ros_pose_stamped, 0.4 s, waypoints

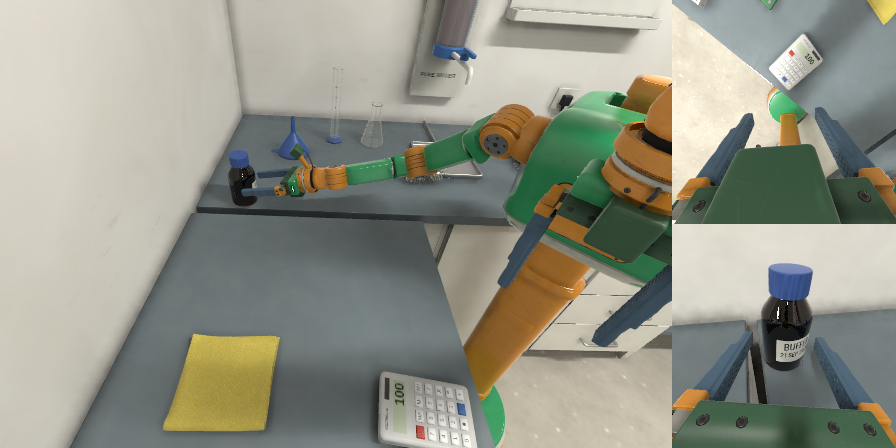R 302 -665 924, 48 -83 -29, -87 -50 -3, 80. L 381 -3 1160, 0 0 -100, 0 -100 0, 80. Camera 676 -35 1416, -56 -50 -66, -70 71 6
right_pose: {position: {x: 0.3023, y: -0.6649, z: 0.9243}, orientation: {x: 0.690, y: -0.410, z: 0.522, w: 0.289}}
right_gripper: {position: 0.0800}
left_pose: {position: {x: 0.3806, y: -0.0026, z: 1.1602}, orientation: {x: -1.000, y: -0.001, z: 0.000, w: 0.001}}
left_gripper: {position: 0.0800}

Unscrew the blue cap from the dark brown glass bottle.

right_pose: {position: {x: 0.3273, y: -0.7065, z: 0.9111}, orientation: {x: 0.690, y: -0.410, z: 0.521, w: 0.289}}
left_pose: {position: {x: 0.3807, y: -0.0026, z: 1.1600}, orientation: {x: -1.000, y: -0.001, z: 0.001, w: 0.001}}
